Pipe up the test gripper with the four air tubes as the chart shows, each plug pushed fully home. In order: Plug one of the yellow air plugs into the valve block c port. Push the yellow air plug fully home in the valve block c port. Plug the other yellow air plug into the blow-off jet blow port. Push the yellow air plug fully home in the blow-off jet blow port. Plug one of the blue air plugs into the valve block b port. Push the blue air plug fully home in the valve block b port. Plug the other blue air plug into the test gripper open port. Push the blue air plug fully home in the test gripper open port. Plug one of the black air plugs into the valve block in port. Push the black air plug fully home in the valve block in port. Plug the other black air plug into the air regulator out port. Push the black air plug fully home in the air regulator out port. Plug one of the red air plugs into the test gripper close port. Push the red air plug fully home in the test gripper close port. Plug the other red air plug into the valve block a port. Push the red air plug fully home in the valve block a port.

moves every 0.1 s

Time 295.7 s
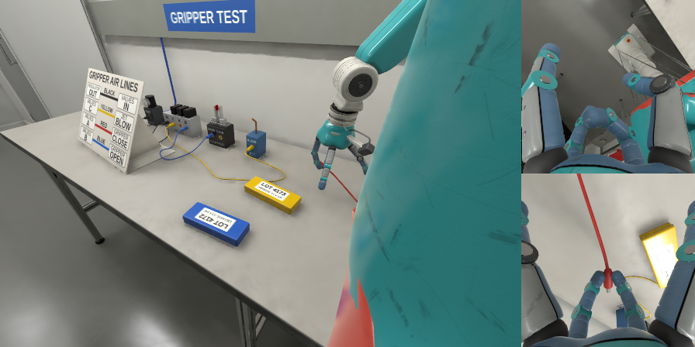C536 R543575365496600509407493536095t500405609i595500609m500515626r485500626e591464346 L423453265500600500554500584050t500532623i573500623m500468623r517500579e413431199 E443535

B571500500
B572500500
B572500500
B571500500
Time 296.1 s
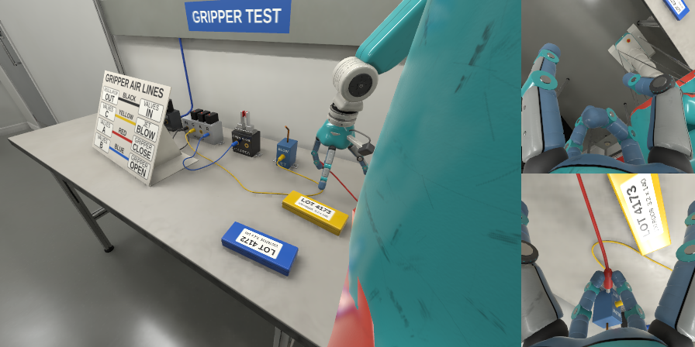C536 R544575364496600509407493536095t500405609i595500609m500515626r485500626e592464346 L423453265500600500554500584050t500532623i573500623m500468623r517500579e414431199 E443535

B570500500
B568500500
B565500499
B562500499
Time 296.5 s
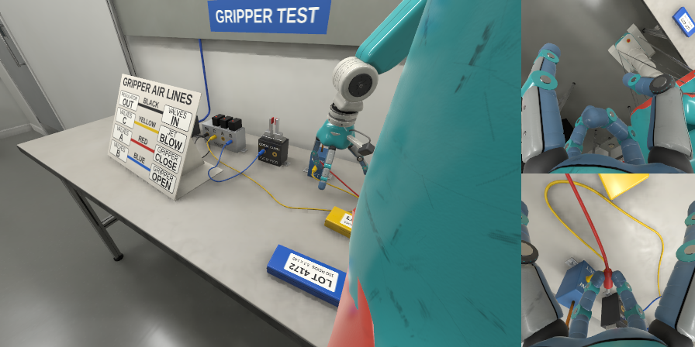C536 R544575364496600509407493536095t500405609i595500609m500515626r485500626e592464346 L423453265500600500554500584050t500532623i573500623m500468623r517500579e414431199 E443535

B557500499
B551500499
B547500499
R502498499 B541500499
